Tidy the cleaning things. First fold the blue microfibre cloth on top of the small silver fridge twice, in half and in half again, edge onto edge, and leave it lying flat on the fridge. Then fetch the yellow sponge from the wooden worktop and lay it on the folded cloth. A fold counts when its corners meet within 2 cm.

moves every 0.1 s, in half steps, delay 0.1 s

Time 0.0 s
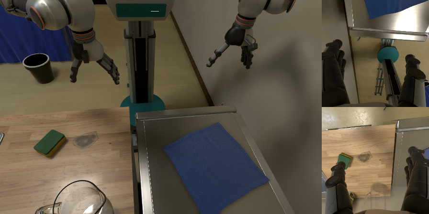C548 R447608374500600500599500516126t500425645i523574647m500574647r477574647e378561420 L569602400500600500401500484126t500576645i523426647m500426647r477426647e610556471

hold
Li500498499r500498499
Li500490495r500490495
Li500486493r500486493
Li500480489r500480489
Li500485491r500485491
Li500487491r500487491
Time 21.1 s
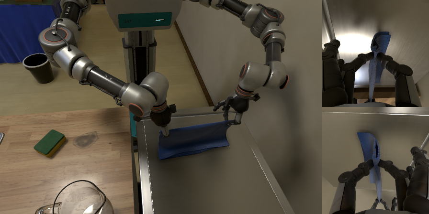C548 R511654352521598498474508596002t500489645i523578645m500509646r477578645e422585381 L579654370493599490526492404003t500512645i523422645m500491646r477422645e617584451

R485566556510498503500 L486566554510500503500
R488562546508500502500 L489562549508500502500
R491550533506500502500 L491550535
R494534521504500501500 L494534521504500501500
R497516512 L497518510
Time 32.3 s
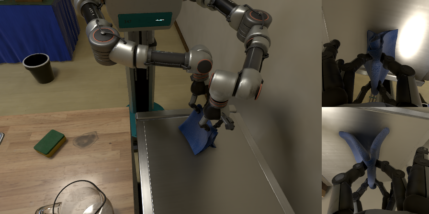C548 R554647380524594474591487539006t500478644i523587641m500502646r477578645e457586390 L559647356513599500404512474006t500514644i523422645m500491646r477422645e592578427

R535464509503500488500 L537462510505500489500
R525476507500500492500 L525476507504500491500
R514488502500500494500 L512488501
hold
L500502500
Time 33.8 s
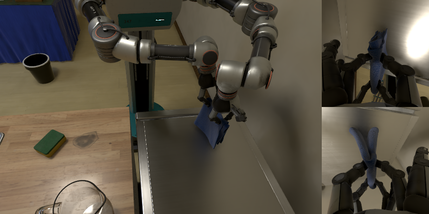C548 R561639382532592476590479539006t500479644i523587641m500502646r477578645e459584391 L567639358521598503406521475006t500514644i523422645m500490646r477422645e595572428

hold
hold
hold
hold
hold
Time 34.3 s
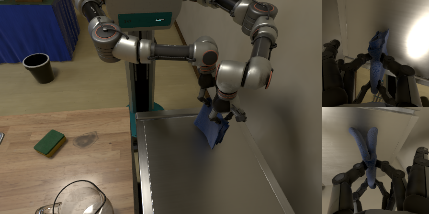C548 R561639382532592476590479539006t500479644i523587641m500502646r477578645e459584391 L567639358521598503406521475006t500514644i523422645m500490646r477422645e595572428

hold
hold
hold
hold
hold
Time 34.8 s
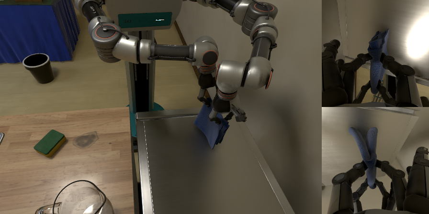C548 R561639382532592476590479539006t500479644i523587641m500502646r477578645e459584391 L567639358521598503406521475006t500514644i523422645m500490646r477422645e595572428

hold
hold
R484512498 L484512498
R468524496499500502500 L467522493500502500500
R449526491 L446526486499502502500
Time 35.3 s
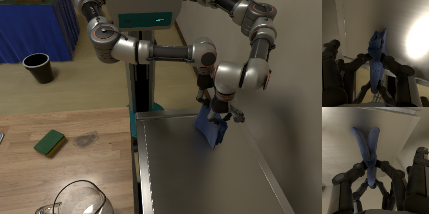C548 R559641382532592476590479539006t500479644i523587641m500502646r477578645e458585391 L564641358521598503405521475006t500514644i523422645m500490646r477422645e594572428

R432526484499500504500 L432524482497500503500
R425526480 L425526480497500503500
R425528480500500506500e435506481 L425528480498500506500
R426536483500500508500e442506485 L428536481498500506500
R432546482498500506500e445514490 L432546482498500506500
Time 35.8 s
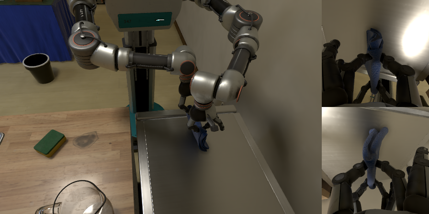C548 R540649377528592475590483539006t500479644i523587641m500502646r477578645e442588385 L545649352517599502405517475006t500514644i523422645m500490646r477422645e581577421

R438556484498500506500 L438556484497500505500
R444560485500500506500 L444560485497500505500
R454560488 L454560488
R461556492499500504500 L463556490499500504500
R472544495 L473544493
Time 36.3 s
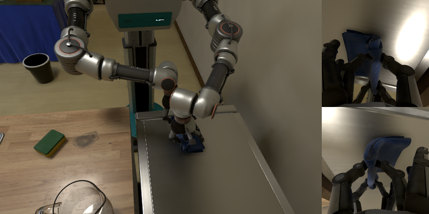C548 R524665373524593474591487539006t500479644i523587641m500502646r477578645e429594384 L529665348513599501404512474006t500514644i523422645m500490646r477422645e566587417

R484532498 L483530495
R494516498 L492516498
hold
hold
R498500499t500514495i500502498 L500500500m500521489
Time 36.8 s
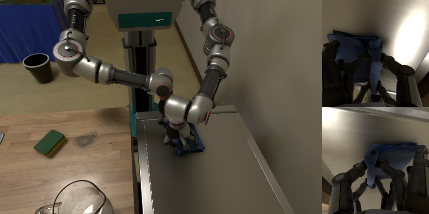C548 R521671372524594474591488540006t500479644i523587641m500502646r477578645e426597385 L526671348512599500404511474006t500514644i523422645m500490646r477422645e560591417

R496500499t500504498i500504497m500494495r500506497 L496500499t500495497i500493497m500511494r500494497
R494500498t500485501i500511492m500524502r500517491 L494500498t500509501i500486492m500492500r500486492
R492498498t500472501m500545501r500518489 L492500498t500519501i500482489m500478501r500477485
R490498497t500470500i500516488m500547500r500515490 L490498497t500520501i500486491m500476501
R488496497t500479500i500510491m500530499r500506495 L488494497i500490493r500489491
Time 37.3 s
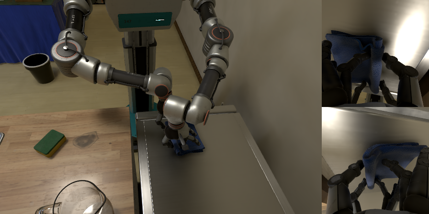C548 R519670372524594474591488540050t500463645i523594636m500530648r477595636e425597385 L525671347512599500404511474029t500525645i523408637m500478646r477404635e558591417

R488490497t500490500i500505496r500505496 L488488497t500507500i500492494m500493500
R488480497i500503498m500503500r500505496 L488482497r500498498
R490462497t500499500r500504496e487476493 L490464497r500496496
R488444497e484464490 L496448499r500496496
R471426492501496502500r500503497e468454488 L517446505501492504500r500497497
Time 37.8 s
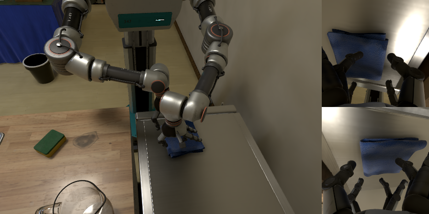C548 R516664371524593473591488540084t500449645i523602630m500550647r477600631e421594383 L522664346512599500404511474050t500535645i523397629m500467646r477400632e557588416

R448412484503490505500e447444488 L539454510504482509500
R427416479504484507500i500502498r500504496 L562466516507474512500r500498498
R411428475504482507500r500504496 L577474520508466517500t500503500m500497500
R398450471506478510500 L583484522510460519500t500509500m500492500
R390468469505476512500 L583492522511458520500t500509500m500491500
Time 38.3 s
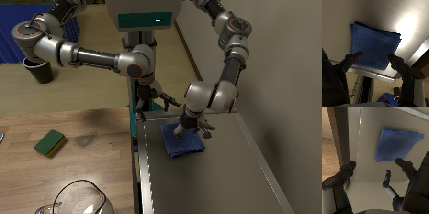C548 R498643366522595479586491551084t500449645i523601631m500550647r477600632e405581381 L537653351500600506412502453053t500536645i523397629m500465646r477401633e573584419

R384484468506476510500 L579498521511458521500r500497498
R382496467508476510500 L575502520509458521500t500504500
R382502467507478512500 L570504518510458519500r500496496
R382504467505478512500 L566504517511456520500
R382504467506476510500e433490534 L564508517511458521500
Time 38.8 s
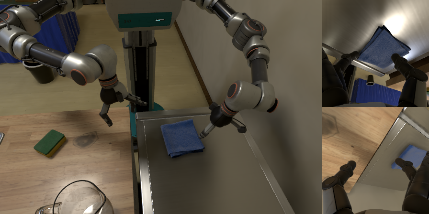C548 R466640357516598488572496569084t500449645i523601631m500550647r477600632e379578388 L557653356477597510439493421068t500544645i523397629m500458646r477399630e592588429

R384504468506476510500e440486534 L560510516509458521500
R384504468505478512500 L556514515510458519500
R386504468505478512500 L554518516510458519500
R386506468506478510500 L550520515509458521500
R386508468506478510500 L548526515507458520500
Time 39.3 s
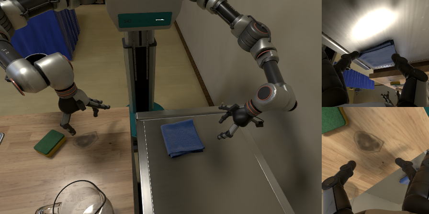C548 R433641348509600497555498583084t500449645i523601631m500550647r477600632e362575398 L573656361455589504478493403069t500544645i523397629m500458646r477397629e604594440

R392508470503478511500 L543528511508462519500
R402508472504480509500 L537526510508466517500
R425508478504484507500 L527522509507472512500
R448506486502490507500 L517518506504480507500
R475504493 L508510502501490504500
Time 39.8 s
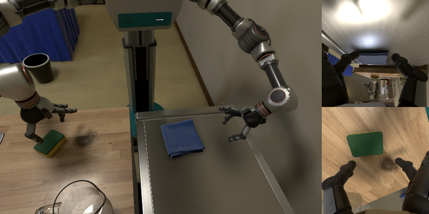C548 R407643341502600502540497592084t500449645i523601631m500550647r477600632e355575404 L582663363442581493511499401069t500544645i523397629m500458646r477397629e609602449

hold
hold
hold
R499500498500514500500
R499500498500532500500
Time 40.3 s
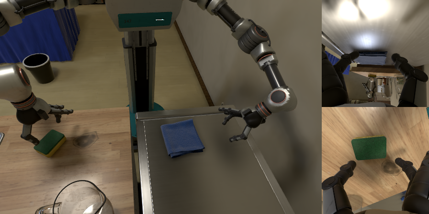C548 R405643340501600502540498592084t500449645i523601631m500550647r477600632e354575404 L583664364442581492514500401069t500544645i523397629m500458646r477397629e610603450

R499500498500546500500
R497500497500556500500
R495500497500560500500e498492501
R495502497498560499500
R494502498498560499500
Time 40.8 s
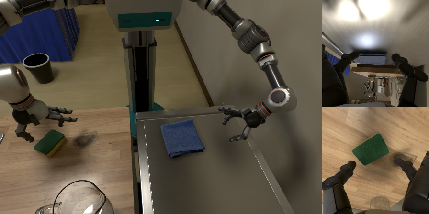C548 R404643339501600501579498561084t500449645i523601631m500550647r477600632e354575404 L583664364442581492513500401069t500544645i523397629m500458646r477397629e610603450

R496502499500558500500
R497502497500556500500
R497504497500554500500
R495506497500554500500
R495508497500552500500
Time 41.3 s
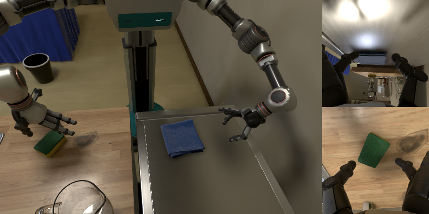C548 R403644338502600500599498510084t500449645i523601631m500550647r477600632e353575405 L583664364442581492513500401069t500544645i523397629m500458646r477397629e610603450

R496510499500550500500
R496514499500548500500
R497524497500540500500
R499536498500530500500
R500542500500518500500
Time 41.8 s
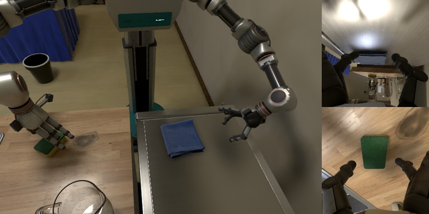C548 R402649338501600499594498467084t500449645i523601631m500550647r477600632e353577405 L583664364442581492513500401069t500544645i523397629m500458646r477397629e610603450

R500540500
R500536500
R500530500
R500524500
R500518500
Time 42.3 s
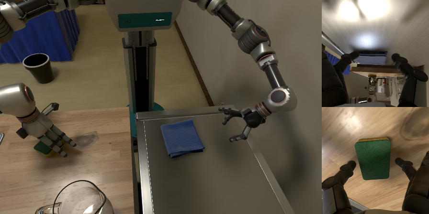C548 R402659338501600499592499462084t500449645i523601631m500550647r477600632e355581404 L583664364442581492513500401069t500544645i523397629m500458646r477397629e610603450

R500510500
hold
hold
R499500502t500502500i500502498m500498500r500503497
R499500502501500498500t500508500m500492500
R498500501t500512500m500489500
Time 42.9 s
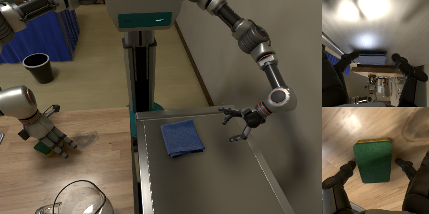C548 R402661338501600499593498462084t500449645i523601631m500550647r477600632e355582404 L583664364442581492513500401069t500544645i523397629m500458646r477397629e610603450

Rm500489500
Rm500488500
Rt500504500m500489500
R502496501t500509500m500495500
R502490501t500510500m500494500
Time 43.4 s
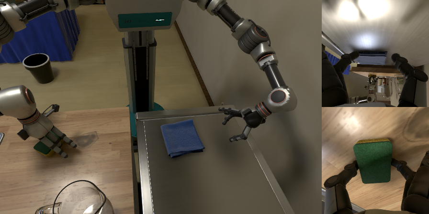C548 R401661338502600499592498462060t500459645i523600631m500536647r477599632e355582405 L583664364442581492513500401069t500544645i523397629m500458646r477397629e610603450

R500478500t500502499i500502498m500495499r500503497
R498464499t500504499i500499500m500488498r500501499e493478504
R500452500t500506499i500496504m500485497r500497503
R500448500i500494505r500495504
R500468500t500507499i500494504m500489498r500494504
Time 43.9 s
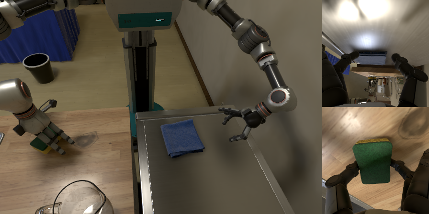C548 R401653338502600499592497462050t500462645i523597634m500530647r477597634e354578405 L583664364442581492513500401069t500544645i523397629m500458646r477397629e610603450

R500490500t500508499i500494504m500490498r500495504
Ri500495503r500494504
Ri500494504m500491498r500494504
R504498501t500507499i500493504m500490498r500496502
R526488505500496500500m500491498r500497502
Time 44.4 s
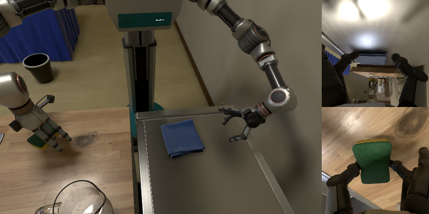C548 R401649338502600499592498462043t500466645i523589640m500526646r477589640e353577405 L583664364442581492513500401069t500544645i523397629m500458646r477397629e610603450

R552476507500492500500t500505499i500498501m500493499r500498501
R579470512500488500500m500495499r500499500
R601468516500486500500t500503500i500503498m500496500r500503498
R611480518500484500500i500505497m500497500r500504497
R617496520500480500500t500502500i500507495r500506496
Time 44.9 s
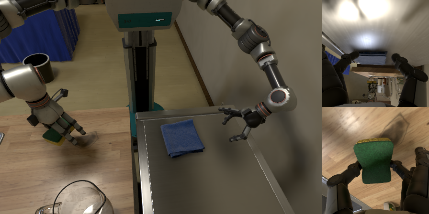C548 R418643341502600499595498470043t500466645i523585642m500527647r477586641e359575400 L583664364442581492513500401069t500544645i523397629m500458646r477397629e610603450

R619502519500480500500i500508495m500496499r500506496e567500456
R619502519500480500500i500507495m500496499r500507495e573500457
R619502519500478500500t500502500i500506496r500506496e579500459
R619504521500478500500i500504497r500505497e584504462
R617504520501480498500t500504499m500492498r500502499
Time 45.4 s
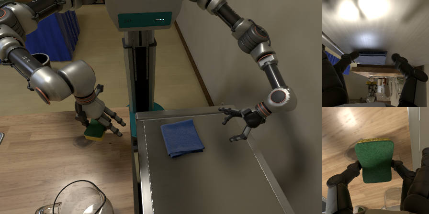C548 R451643347502600499599498489047t500465645i523595635m500530647r477595635e379576388 L583664364442581492513500401069t500544645i523397629m500458646r477397629e610603450

R617506520501480498500t500507499i500498502m500489498r500499501
R617508520500480500500t500508498i500494504m500488497r500497502
R619508519500480500500i500494505r500496503
R619508521500482500500t500505499m500492498
R617510520499484498500i500498501m500494499r500497502
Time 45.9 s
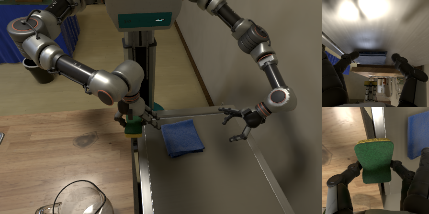C548 R484644353501600501600499509042t500467645i523592638m500526647r477595636e406578381 L583664364442581492513500401069t500544645i523397629m500458646r477397629e610603450

R611514518499486498500t500503500i500502498m500496499r500499501
R603520518498488499500t500502500i500504497m500496499r500500499
R595526516498490499500i500503498m500496499r500502498
R589532515499490498500t500502500i500503498m500496499r500505496
R579536512499492498500i500503498
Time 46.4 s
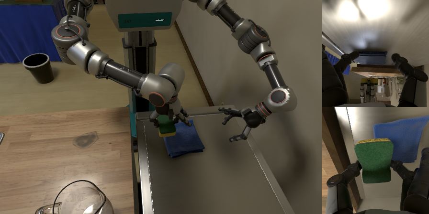C548 R515649358501600501598499522045t500466645i523594636m500528647r477592638e435582383 L583664364442581492513500401069t500544645i523397629m500458646r477397629e610603450

R570540510498494499500t500504500m500494499
R556548508500494500500t500507499i500500499m500489498r500502498
R542552507t500509498i500498501m500487497r500497502
R522552504498498499500t500508498i500495503r500495504
R506546500t500505499i500493504m500492498
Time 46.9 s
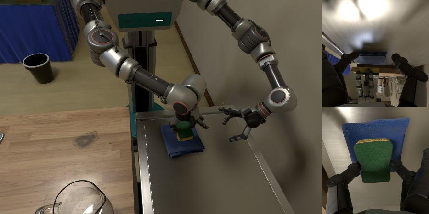C548 R533662361501600501596498528043t500466645i523595635m500527647r477595636e456589391 L583664364442581492513500401069t500544645i523397629m500458646r477397629e610603450

R499538498i500493504m500494499r500501499
R499526498t500503500i500497502m500496499r500503498
R500514500t500502500i500502499m500496499r500504497
Ri500505498m500496499r500506496
Ri500505497m500496499r500505496
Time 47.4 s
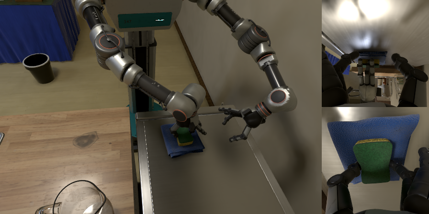C548 R533671361501600500596499528044t500466645i523589639m500527647r477593637e459593393 L583664364442581492513500401069t500544645i523397629m500458646r477397629e610603450

Rt500502499i500504497r500504496
Ri500504497m500496499
Rt500499500i500507494m500500499r500504497
Rt500495500i500506495m500508500r500503498
Rt500492500i500504497m500512500r500504497
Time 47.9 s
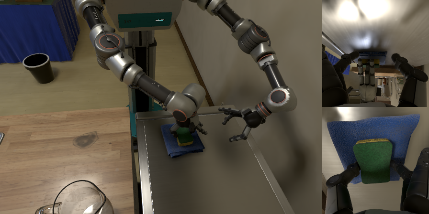C548 R533670361502600500596498528049t500464645i523595636m500530647r477595636e458593393 L583664364442581492513500401069t500544645i523397629m500458646r477397629e610603450

Rt500493500i500504496m500510500r500504496
Rt500494499m500508499r500505496
Rt500497500i500504497m500503500
Rt500499500m500501500
R500496500t500497500m500502500r500504497
